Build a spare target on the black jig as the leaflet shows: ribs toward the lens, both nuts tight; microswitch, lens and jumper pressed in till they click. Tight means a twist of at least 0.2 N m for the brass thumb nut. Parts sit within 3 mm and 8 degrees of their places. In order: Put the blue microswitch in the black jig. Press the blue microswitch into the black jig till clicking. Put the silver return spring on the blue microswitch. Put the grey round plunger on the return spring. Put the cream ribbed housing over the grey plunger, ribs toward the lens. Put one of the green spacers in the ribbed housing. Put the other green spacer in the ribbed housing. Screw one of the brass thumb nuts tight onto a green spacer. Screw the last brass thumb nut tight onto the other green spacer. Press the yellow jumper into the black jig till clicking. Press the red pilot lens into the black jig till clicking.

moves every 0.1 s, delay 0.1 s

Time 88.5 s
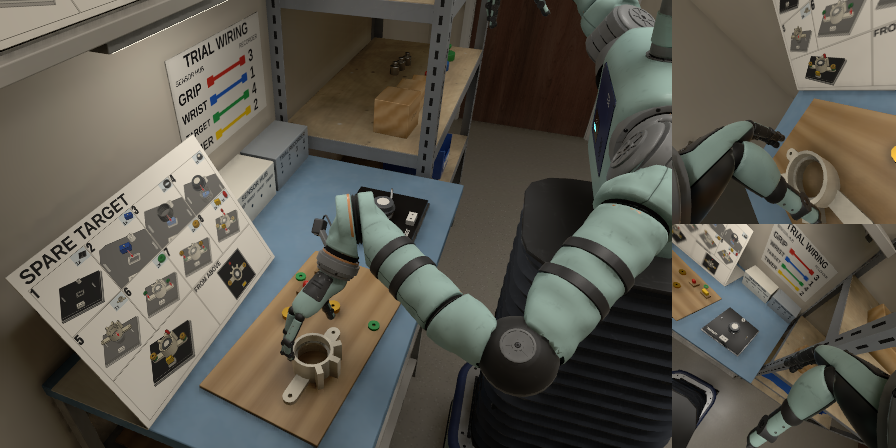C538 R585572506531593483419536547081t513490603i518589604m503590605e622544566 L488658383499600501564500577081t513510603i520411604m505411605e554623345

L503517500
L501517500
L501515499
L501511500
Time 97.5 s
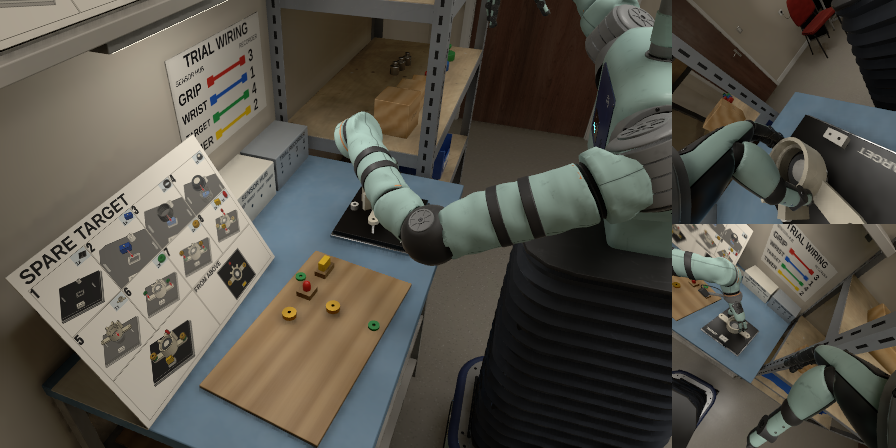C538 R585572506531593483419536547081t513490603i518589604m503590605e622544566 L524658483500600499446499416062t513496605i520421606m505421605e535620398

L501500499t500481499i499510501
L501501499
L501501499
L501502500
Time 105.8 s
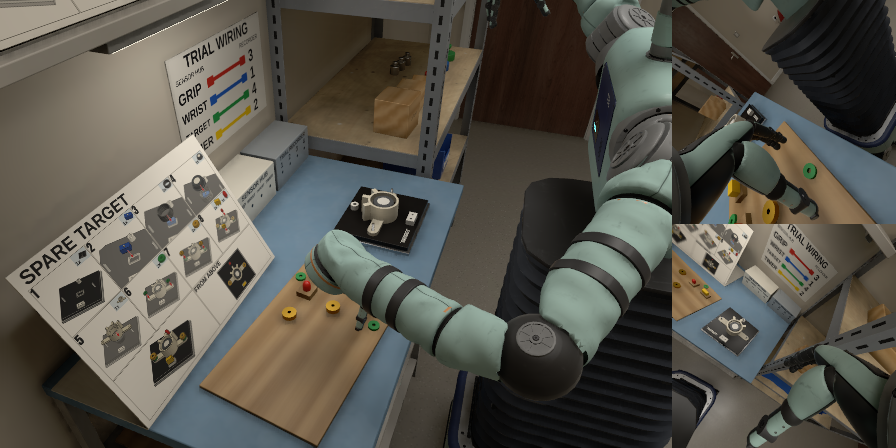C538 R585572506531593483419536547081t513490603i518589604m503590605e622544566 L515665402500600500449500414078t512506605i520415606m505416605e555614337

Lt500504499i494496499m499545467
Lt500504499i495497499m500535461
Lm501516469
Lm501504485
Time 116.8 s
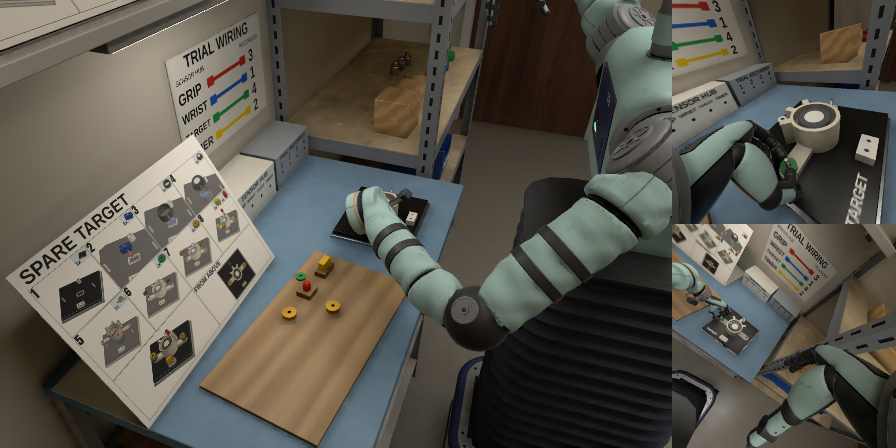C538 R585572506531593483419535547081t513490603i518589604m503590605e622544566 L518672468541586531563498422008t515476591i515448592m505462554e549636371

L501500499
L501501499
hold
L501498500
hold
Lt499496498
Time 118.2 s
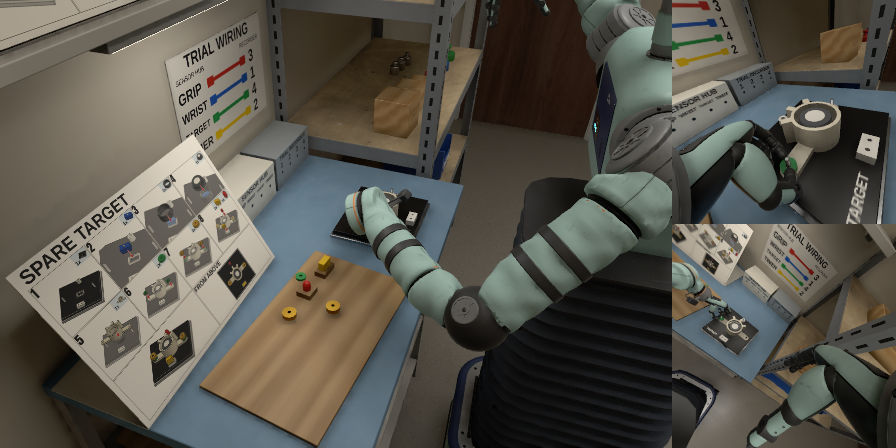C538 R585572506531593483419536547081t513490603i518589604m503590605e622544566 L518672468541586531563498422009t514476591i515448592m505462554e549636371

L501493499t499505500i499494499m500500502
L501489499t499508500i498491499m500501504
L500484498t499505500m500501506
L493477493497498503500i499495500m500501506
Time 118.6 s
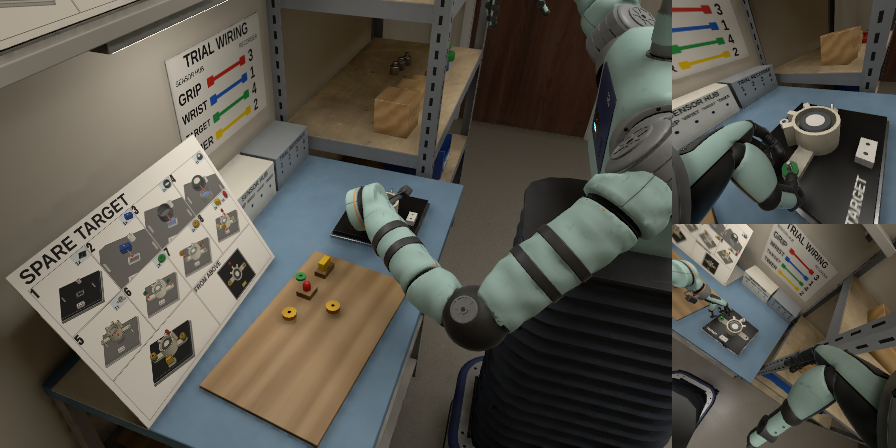C538 R585572506531593483419536547081t513490603i518589604m503590605e622544566 L518668467541586531563498422019t513483591i514439591m505463558e548634370

L483474486494495505500
L476478479492493507500
L473485475491492509500
L471491474490492510500m500500501
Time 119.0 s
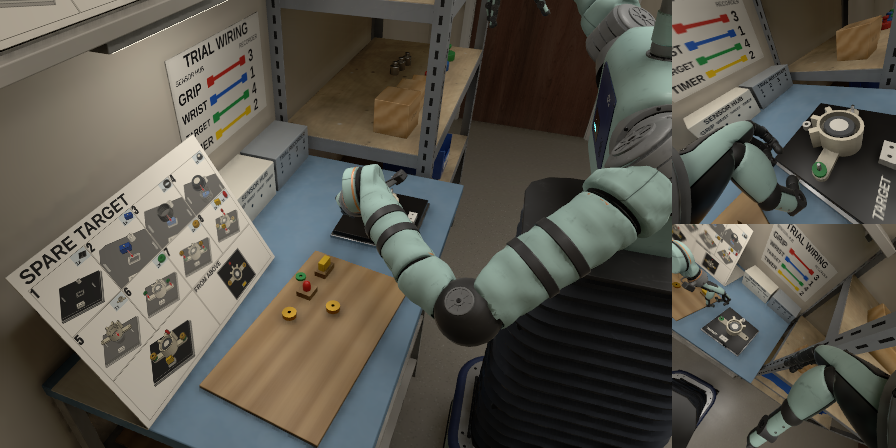C538 R585572506531593483419536547081t513490603i518589604m503590605e622544566 L509660460531592525570496428020t513484591i514438592m505464562e544628367

L470494474490491510500
L471497473490491510500
L472500473490491510500
L472502473490491510500
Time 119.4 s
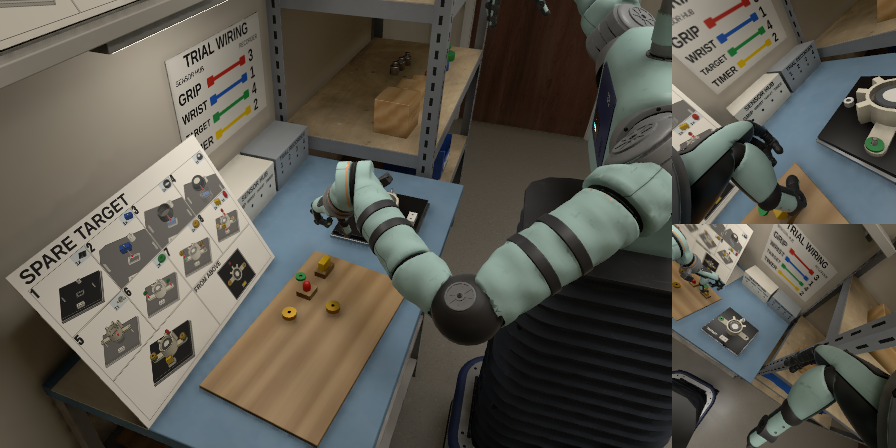C538 R585572506531593483419536547081t513490603i518589604m503590605e622544566 L494659447513598512580497440020t513484591i514438592m505464562e542622362

L473504475490492510500
L476508478492494508500
L480512482495496505500
L486514486
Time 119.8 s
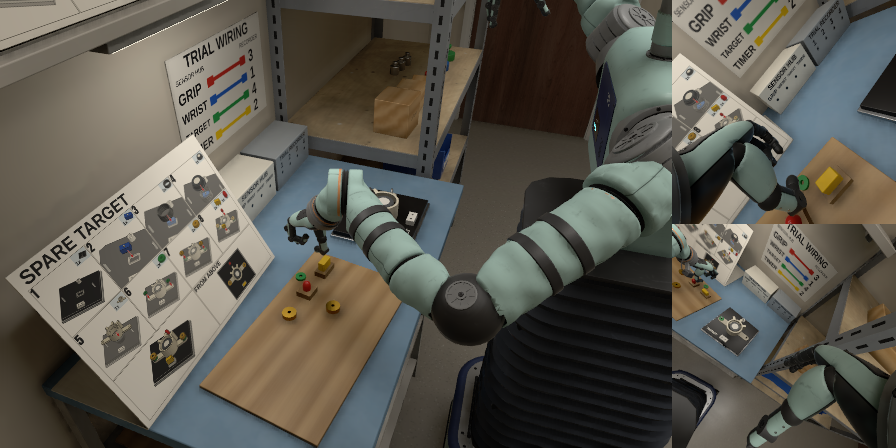C538 R585572506531593483419536547081t513490603i518589604m503590605e622544566 L482663437501600502586500448020t513484591i514438592m505464562e542621361

L492512491
L497506495
L499501498
hold
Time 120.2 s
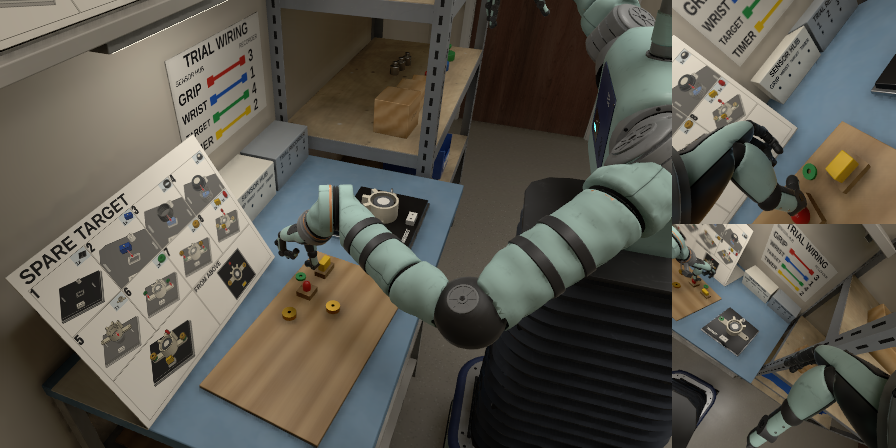C538 R585572506531593483419536547081t513490603i518589604m503590605e622544566 L480667434501600501586500448020t513484591i514438592m505464562e543622361

hold
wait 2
L502498501
hold
hold
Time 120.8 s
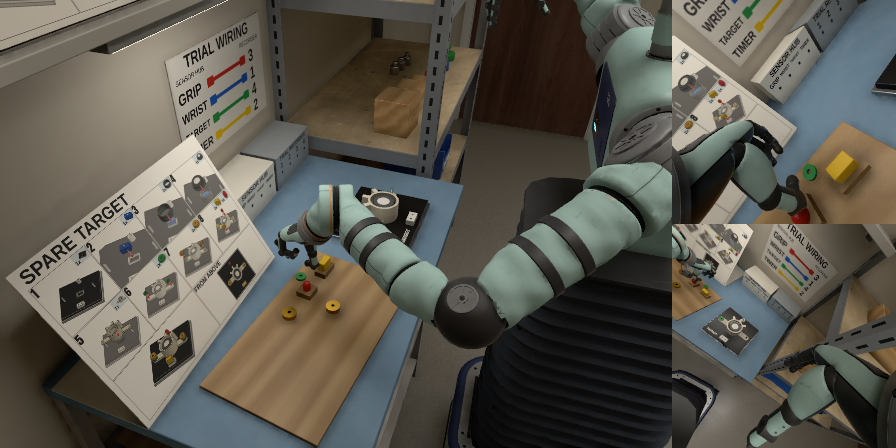C538 R585572506531593483419536547081t513490603i518589604m503590605e622544566 L480667434501600501586500448020t513484591i514438592m505464562e543622361

hold
L501506501
L502514502
L503517501
L502517499
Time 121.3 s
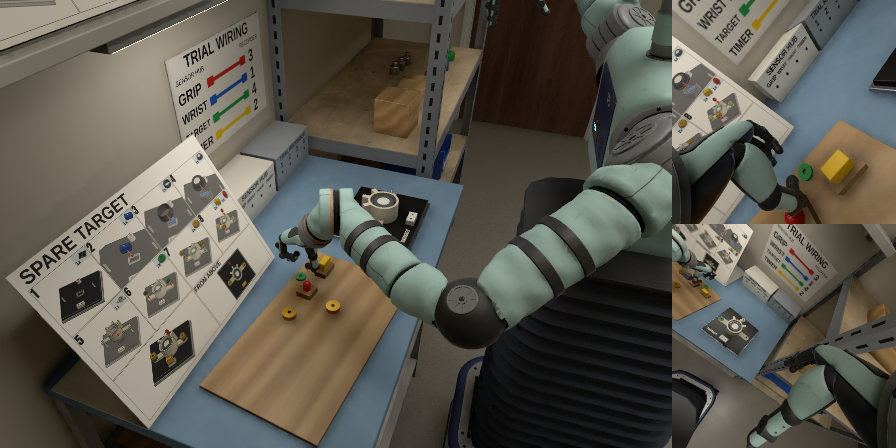C538 R585572506531593483419536547081t513490603i518589604m503590605e622544566 L480671435501600501586500448020t513484591i514438592m505464562e544624362

L501515499
L501511500
L502506500
hold
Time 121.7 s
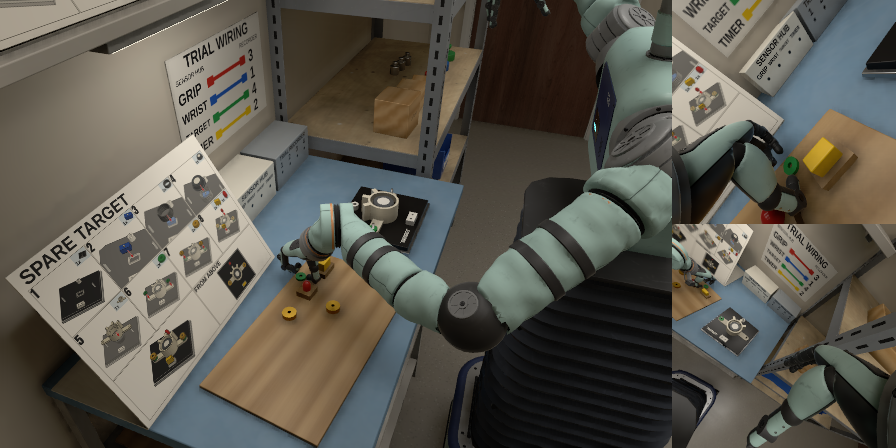C538 R585572506531593483419536547081t513490603i518589604m503590605e622544566 L480678435501600501586500448020t513484591i514438592m505464562e545627363

L501499499499499500500
hold
hold
Lt501497500i501503500
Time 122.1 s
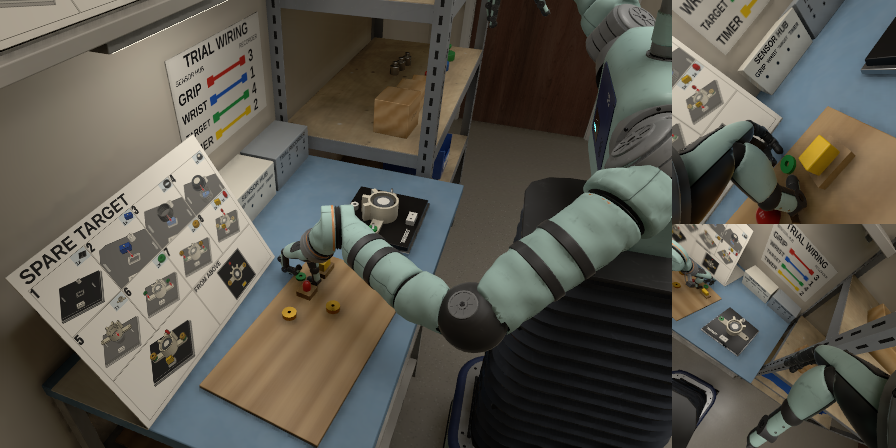C538 R585572506531593483419536547081t513490603i518589604m503590605e622544566 L481678435501600500586499449020t513484591i514438592m505464562e545627363

L501498501t501495500i501505500
hold
Li500505500
L501499500t500498500i500505500
Lt500498500i500505500
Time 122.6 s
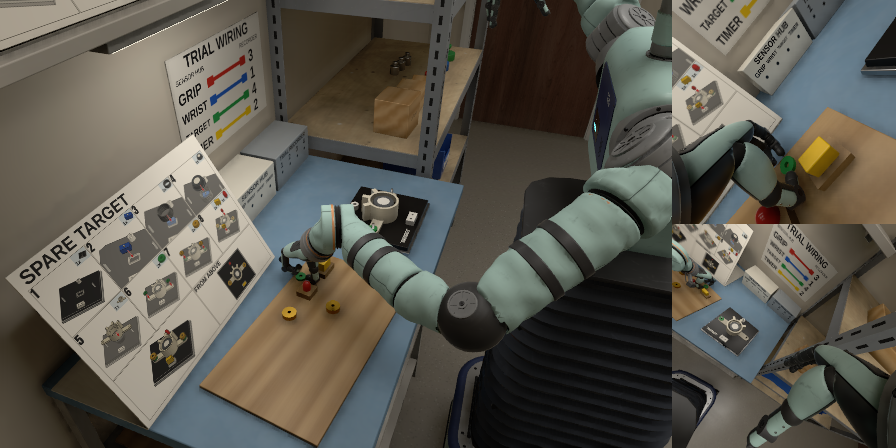C538 R585572506531593483419536547081t513490603i518589604m503590605e622544566 L481678435501600500586499449013t514479591i514443592m505464562e545627364

Lt500498500i500505500
Lt501497500i501505500
Lt501497500i501505500
Lt500499499i500502499
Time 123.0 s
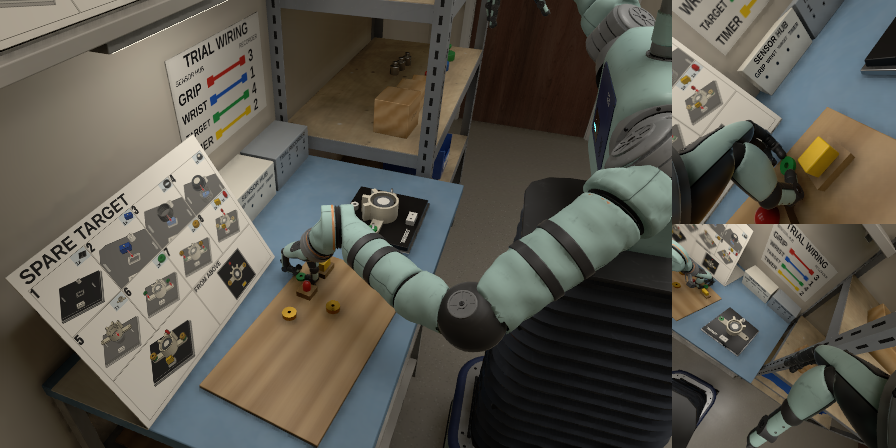C538 R585572506531593483419536547081t513490603i518589604m503590605e622544566 L481678435501600500586499449008t514477591i515448592m505464562e545627364

Lt500497498i501503498m500500498
Lm500500497
Lt501495498i501504498
Lt500496498m500500497
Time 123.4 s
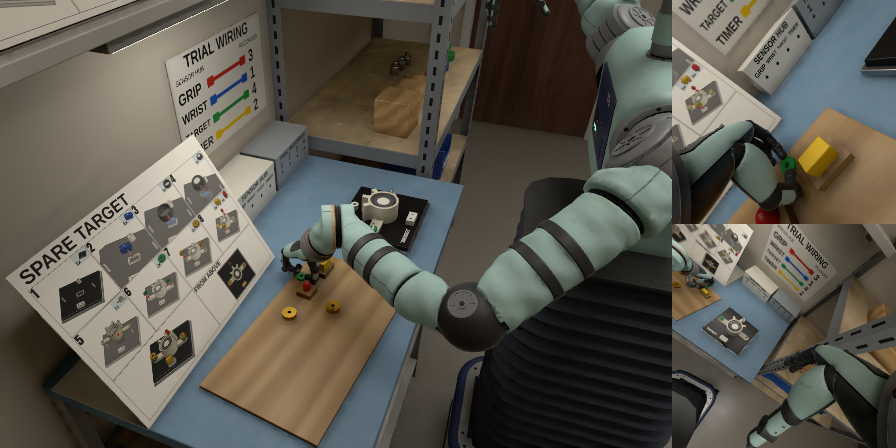C538 R585572506531593483419536547081t513490603i518589604m503590605e622544566 L481678435501600500586499449008t514477591i515448592m505464561e545627364

Li500505498m500500497
hold
L501498500
L501495499m500500497
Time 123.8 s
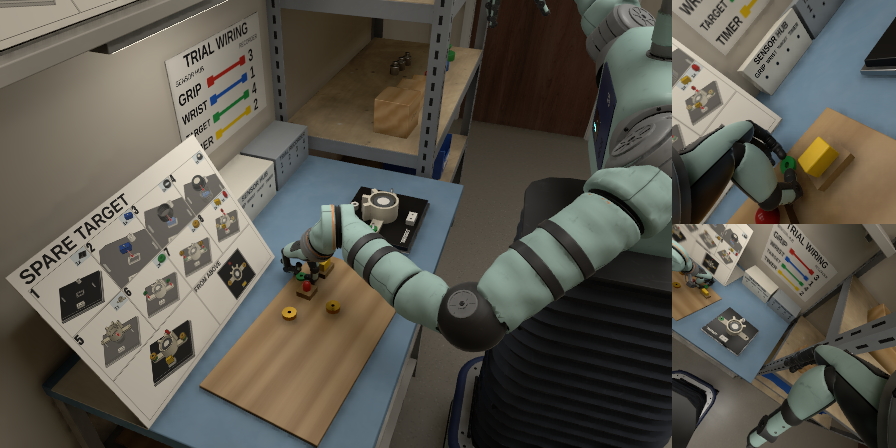C538 R585572506531593483419536547081t513490603i518589604m503590605e622544566 L481678435501600500586499449007t514476591i515448592m505464557e545627364

L501489499
L502476501
L504463505
L512463515
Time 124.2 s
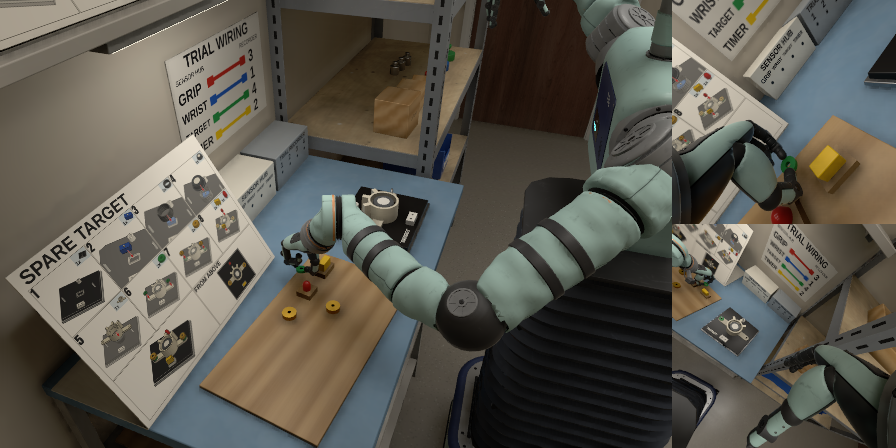C538 R585572506531593483419536547081t513490603i518589604m503590605e622544566 L481669436501600501586500449007t514476591i515448592m505464555e543623362

L520470526
L526479535
L530487539
L531492540
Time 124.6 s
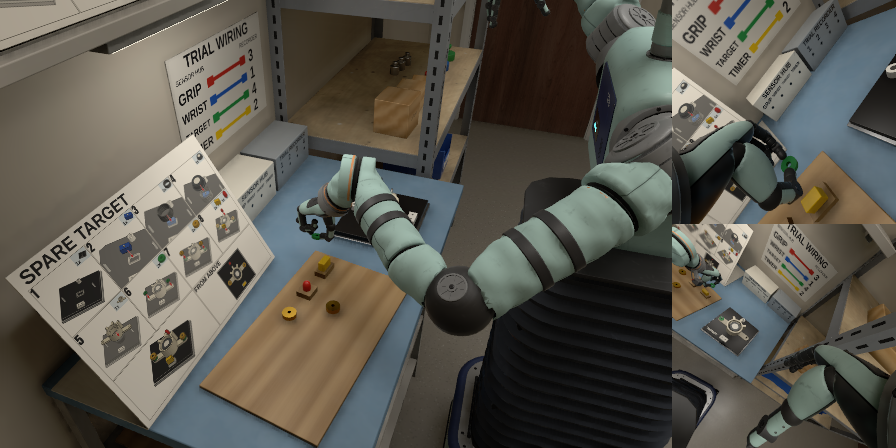C538 R585572506531593483419536547081t513490603i518589604m503590605e622544566 L492659450501600500586499449007t514476591i515448592m505464555e540623369

L530495540
L530498539
L531499538
L531499538
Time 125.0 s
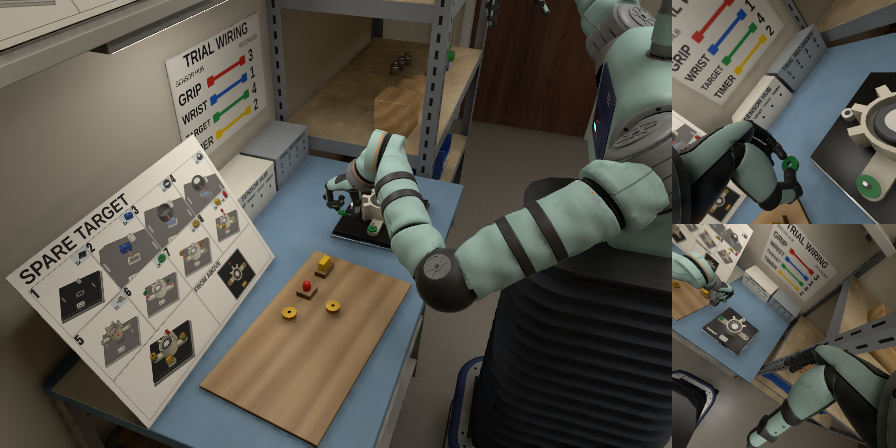C538 R585572506531593483419536547081t513490603i518589604m503590605e622544566 L504659468501600500586499449007t514476590i515449592m505464555e539627383

L531499539
L531499539
L532499539
L530499538
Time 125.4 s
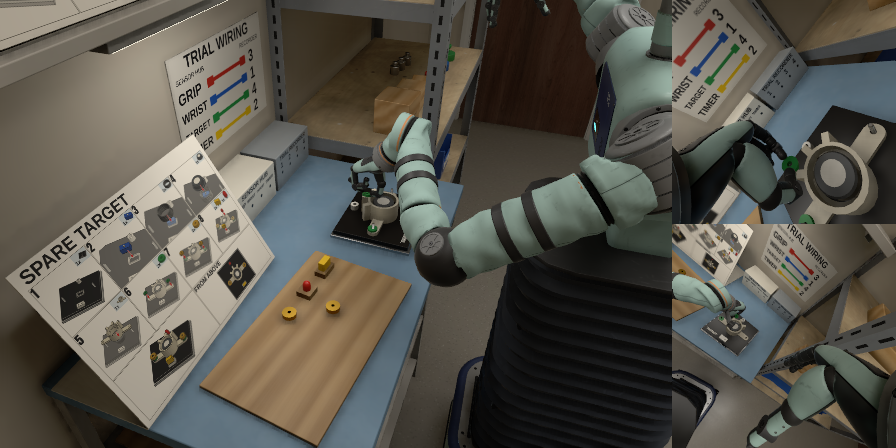C538 R585572506531593483419536547081t513490603i518589604m503590605e622544566 L518659486501600500586499449007t514476590i515449592m505464555e542630400

L528501535501501500500e508499534
L524503530
L520506523
L512510513
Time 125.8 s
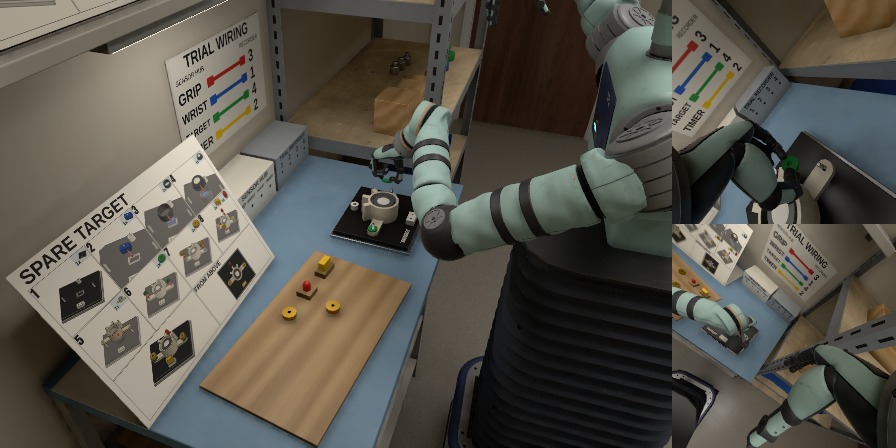C538 R585572507531593483419536547081t513490603i518589604m503590605e622544566 L528661500501600500586499449007t514476590i515449592m505464555e546630413

L505512505
L502507500
hold
hold
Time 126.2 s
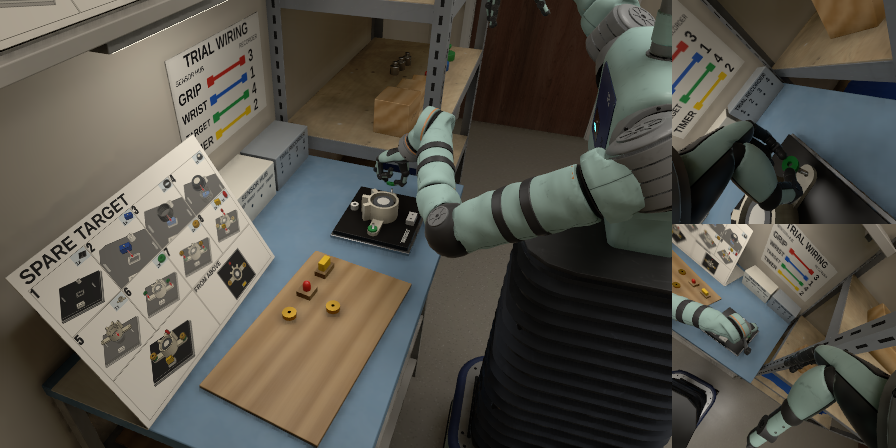C538 R585572506531593483419536547081t513490603i518589604m503590605e622544566 L529665501501600501586500449007t514476590i515449592m505464555e547631414

hold
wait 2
L500499498
hold
hold
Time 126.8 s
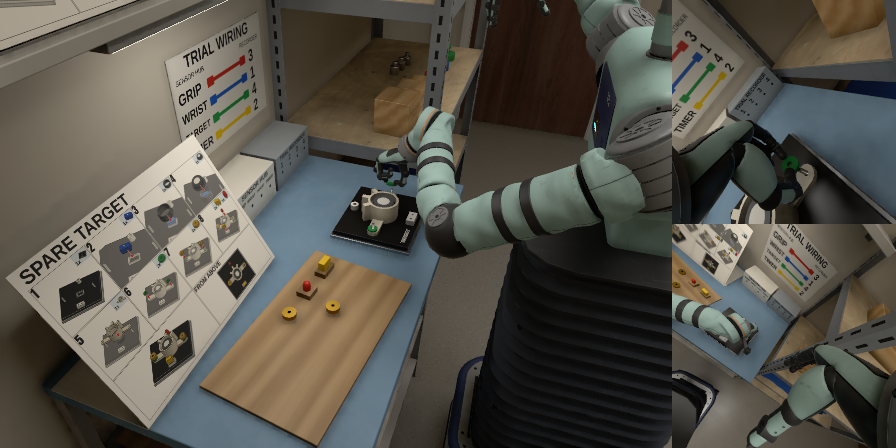C538 R585572506531593483419536547081t513490603i518589604m503590605e622544566 L529665501501600501586500449007t514476590i515448592m505464555e547631414

hold
L501499498503500499500
L501500498507500497500
L501502497510500495500
L501502497512500495500
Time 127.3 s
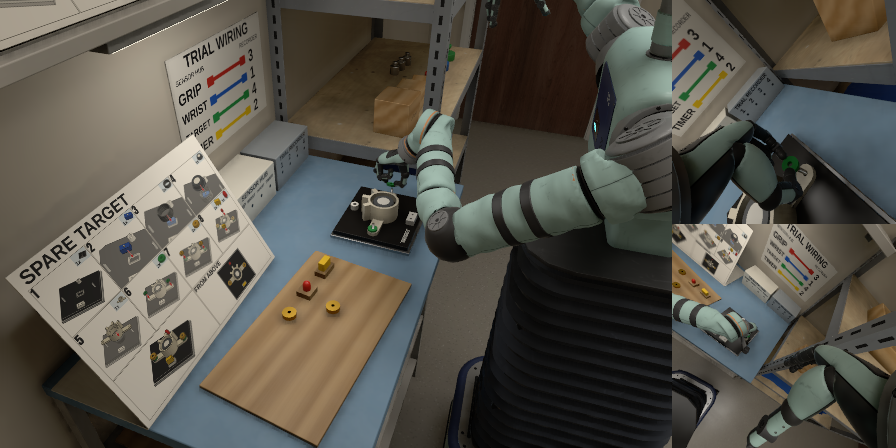C538 R585572507531593483419536547081t513490603i518589604m503590605e622544566 L529665501504600508586500449007t514476590i515449592m505464555e547633410

L501502497512499495500
L501502497512500494500
L501502498509500496500t500498499i501504498m500499500e499503486
L501500498504500498500t500499500m500499501
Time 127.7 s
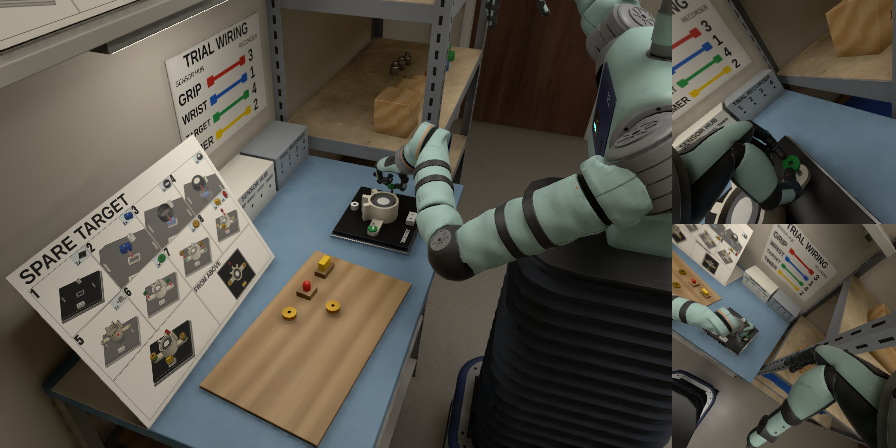C538 R585572506531593483419536547081t513490603i518589604m503590605e622544566 L530667501512596525586503449006t514475590i515449592m505464555e547636403

Lt500499500i500501500m500500502
Li500501501m500500502
Lt500496501i500503502m500500507
Lt500495501
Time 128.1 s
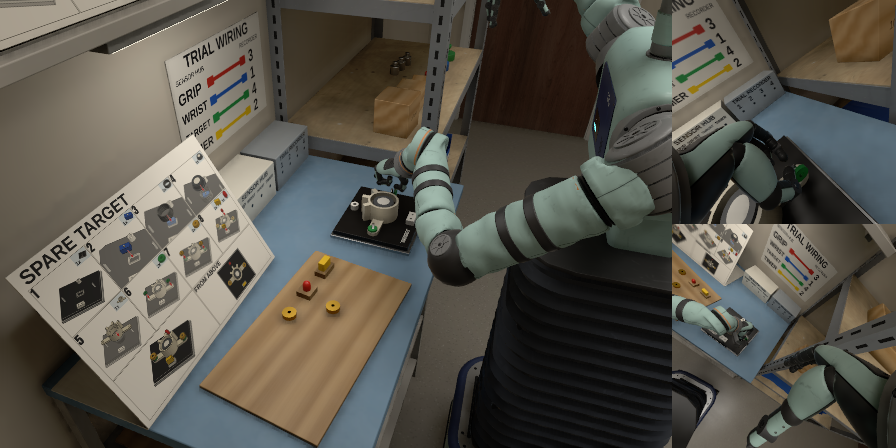C538 R585572507531593483419536547081t513490603i518589604m503590605e622544566 L530667501513596527586503449003t514473590i516452591m505463556e547636402

Li500504500m500500505
Lt500495500i500504500
Lt500496500
L502498499499500501500t500503500i499493500
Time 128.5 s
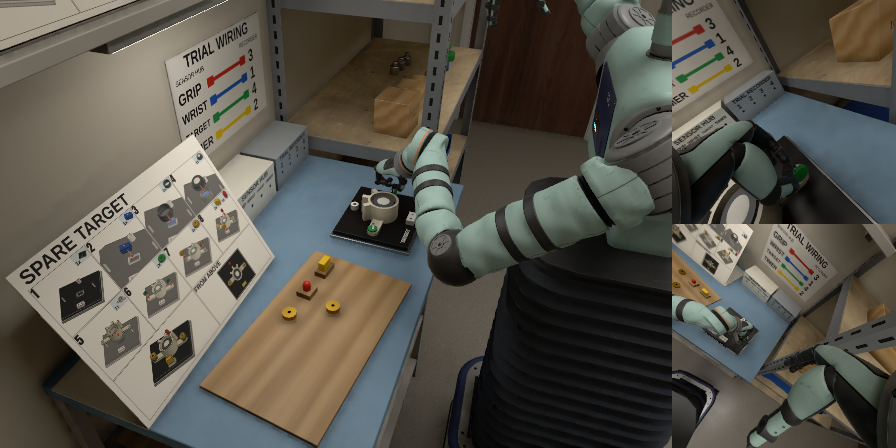C538 R585572506531593483419536547081t513490603i518589604m503590605e622544566 L530667501513596527586503449000t515469591i516456592m505463562e547636402

L506497498494500503500t500509500i499487500
L509497497490500505500t499515500i498482499
L511498497488500506500t499516499i498483499
L511499497488500506500t499511500
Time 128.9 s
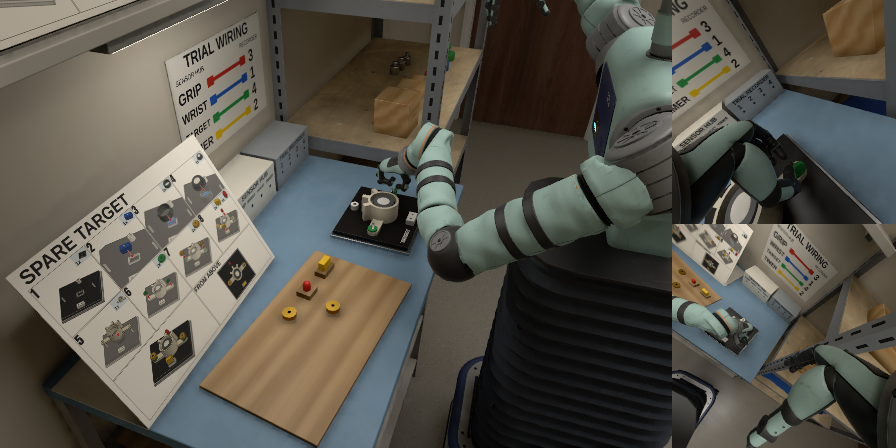C538 R585572506531593483419536547081t513490603i518589604m503590605e622544566 L532667500508598516586502449012t514477591i514443592m505463562e548635407

L510500497489499505500t499507500i499494500
L508501498491499504500
L504500498495500503500t500502500
hold
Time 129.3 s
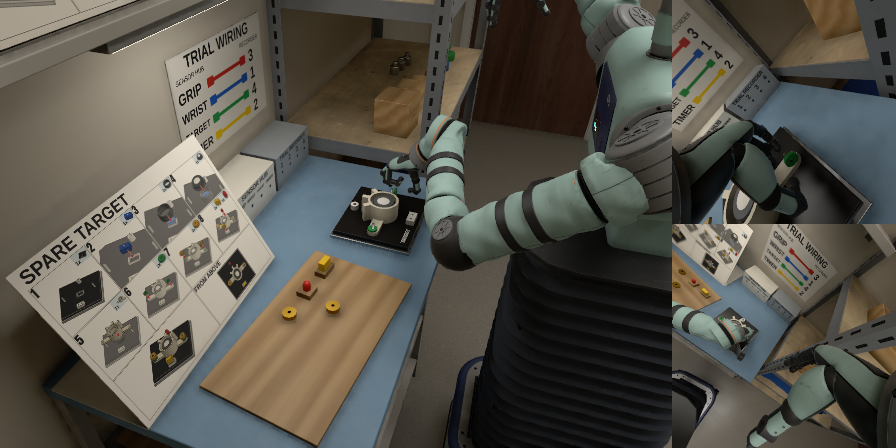C538 R585572507531593483419536547081t513490603i518589604m503590605e622544566 L536668499501600502586500449025t513487591i513435591m505463562e550635412

hold
hold
L501499499
L503500499
L504501499
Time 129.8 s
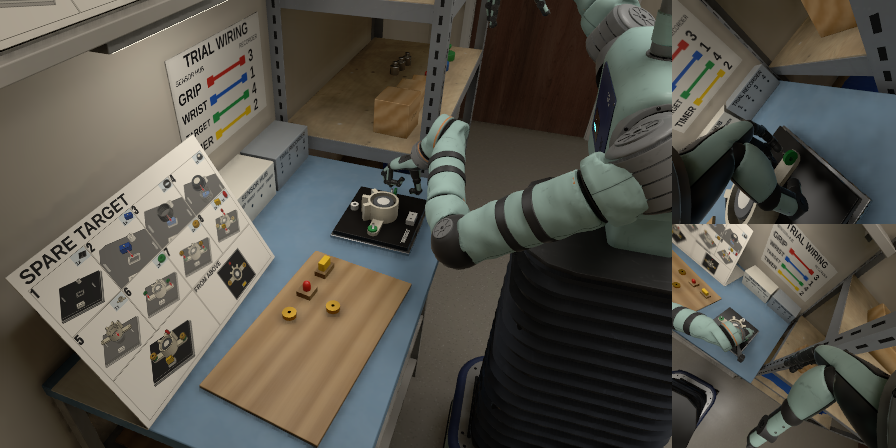C538 R585572506531593483419536547081t513490603i518589604m503590605e622544566 L536668499500600501586500449025t513487591i513434592m505463562e550635412

L504500498
L504499497
L504499498
L504499498
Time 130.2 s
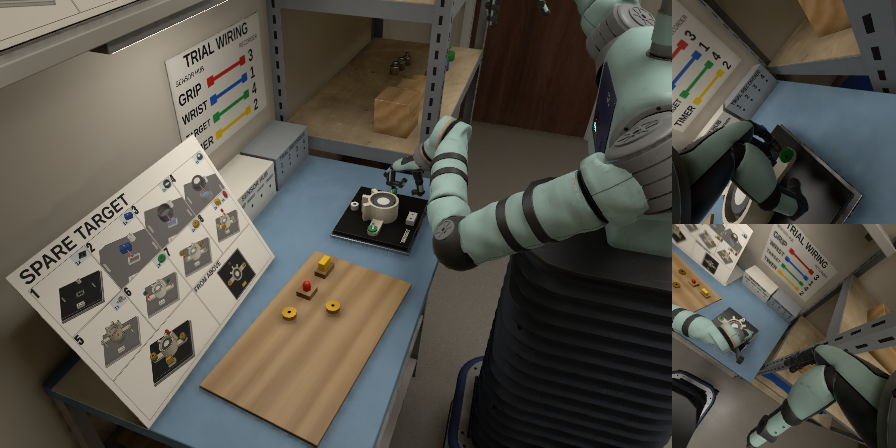C538 R585572507531593483419536547081t513490603i518589604m503590605e622544566 L537668498500600501586500449025t513487591i513434592m505463562e550636411

L504499498
L503498498
L503498498
L503496498
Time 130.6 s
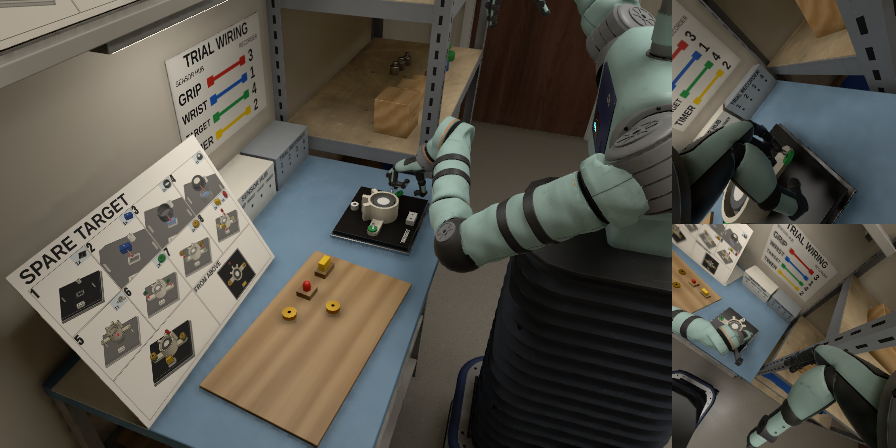C538 R585572507531593483419536547081t513490603i518589604m503590605e622544566 L539669498500600501586500449025t513487591i513434592m505463562e551637411

L502494498
L500493498
L499493499e496495502
L499493500
